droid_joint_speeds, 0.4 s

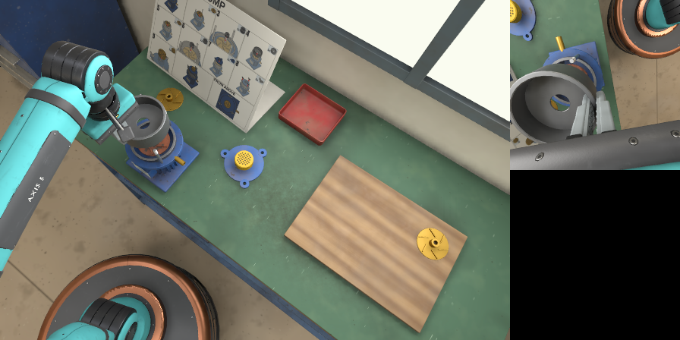R joints 1 -16 105 0 91 -71, 489 -10 231, 0 0 -100, -94 35 0, 6. Camera 226 -367 922, 36 8 -93, 27 -96 2

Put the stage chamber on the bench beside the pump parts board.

[0.46, 0.11, -0.08, 0.00, -0.04, -0.23, 1.00]
